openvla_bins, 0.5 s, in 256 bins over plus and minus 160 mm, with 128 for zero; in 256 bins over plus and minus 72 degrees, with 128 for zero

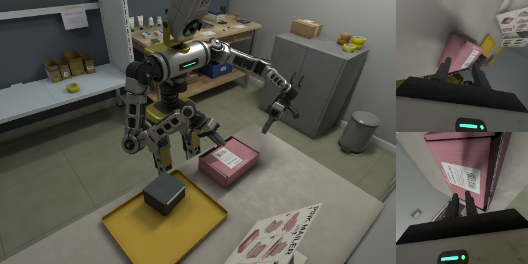R 100 50 1075, 67 67 31, -54 17 82, 16. L 304 -10 1131, -54 84 -5, -22 -20 -96, 50. Base. Camera 1684, 4 -78 -62

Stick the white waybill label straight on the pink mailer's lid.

125 89 104 128 128 128 116 128 128 128 128 128 128 116 128 128 128
